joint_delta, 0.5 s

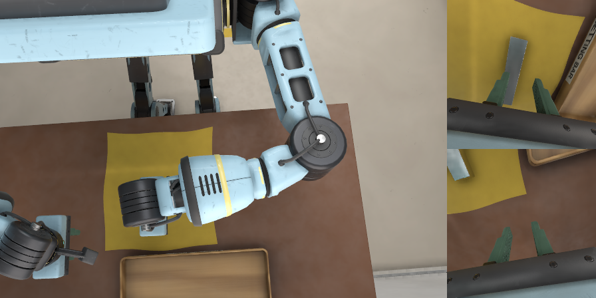R joints 134 35 -94 94 -80 92 -31, 546 -170 76, 0 0 -100, 100 -1 0, 34. L joints 128 16 -88 97 96 -93 -10, 481 18 62, 0 0 -100, 100 -1 0, 41. Torso joints 331. Base. Camera 527 155 893, -20 1 -98, 5 100 0

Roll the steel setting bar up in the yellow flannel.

R475382503438487482555500 L487568504423481486356495 B500500500
